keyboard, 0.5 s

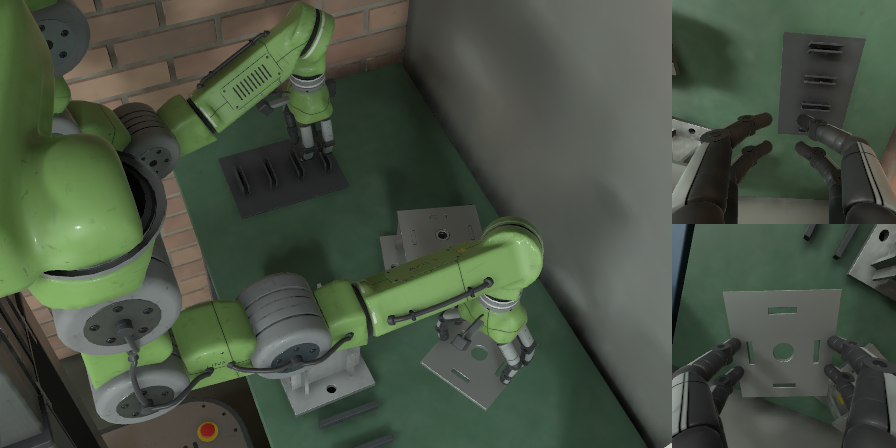R 230 1094 590, 1 100 0, -77 0 64, 95, tips 19 -55 147, 18 56 147, -18 56 147, -18 -57 147. L -40 1078 990, -1 100 0, -41 0 91, 26, tips 18 21 146, 18 -21 147, -18 -21 147, -18 21 146. Base. Camera 1223, 1 80 60, 100 -1 0

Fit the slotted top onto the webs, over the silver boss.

R> a107 r1 w25 q26 x15
